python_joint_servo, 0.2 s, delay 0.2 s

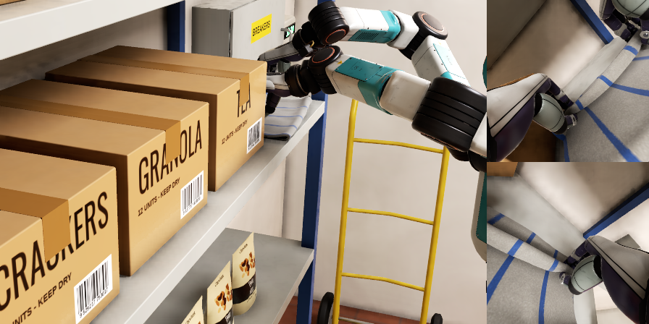R joints 48 122 -27 123 78 -84 67, 307 -542 1354, 3 -16 -99, 60 -79 15, 9, tips 16 38 120, 21 62 123, 4 61 122, -12 60 120, -27 62 107. L joints 117 -18 -92 74 60 -46 62, 438 -404 1354, 34 -32 -88, -52 72 -47, 15, tips 14 -31 122, 19 -59 122, 4 -64 122, -12 -62 119, -28 -64 108. Torso joints 538. Camera 1099 908 1804, -42 -84 -35, -90 44 3
right.servo_j([0.843, 2.122, -0.467, 2.147, 1.358, -1.465, 1.163])
right.gripper.move(0.009)
right.move_thumb(0.016, 0.038, 0.120)
right.move_index(0.021, 0.062, 0.123)
right.move_middle(0.004, 0.061, 0.122)
right.move_ring(-0.012, 0.060, 0.120)
right.move_little(-0.027, 0.062, 0.107)
left.servo_j([2.046, -0.317, -1.602, 1.293, 1.051, -0.801, 1.085])
left.gripper.move(0.015)
left.move_thumb(0.014, -0.031, 0.122)
left.move_index(0.019, -0.059, 0.122)
left.move_middle(0.004, -0.064, 0.122)
left.move_ring(-0.012, -0.062, 0.119)
left.move_little(-0.028, -0.064, 0.108)
torso.move(0.538)

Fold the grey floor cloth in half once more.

right.servo_j([0.821, 2.121, -0.406, 2.115, 1.386, -1.494, 1.136])
right.gripper.move(0.024)
right.move_thumb(0.015, 0.027, 0.122)
right.move_index(0.021, 0.068, 0.123)
right.move_middle(0.004, 0.068, 0.123)
right.move_ring(-0.012, 0.068, 0.120)
right.move_little(-0.028, 0.070, 0.108)
left.servo_j([2.066, -0.315, -1.575, 1.272, 1.092, -0.812, 1.042])
left.gripper.move(0.023)
left.move_thumb(0.015, -0.027, 0.121)
left.move_index(0.021, -0.068, 0.123)
left.move_middle(0.004, -0.068, 0.123)
left.move_ring(-0.012, -0.068, 0.119)
left.move_little(-0.028, -0.070, 0.108)
